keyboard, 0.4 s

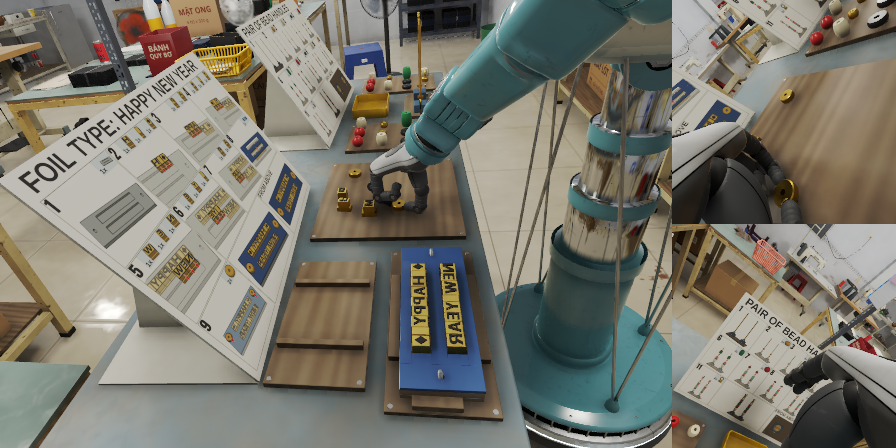R 79 60 954, 0 100 0, -92 0 38, 96, tips 15 -12 123, 21 106 124, 4 106 125. L 54 384 582, 0 100 0, 81 0 -59, 9, tips 17 -29 107, 18 -63 107, 6 -43 67. Base. Camera 379, -7 56 82, 99 13 0

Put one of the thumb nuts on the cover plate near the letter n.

L> a1 r3 w1 x9 middle 0 -1 -1
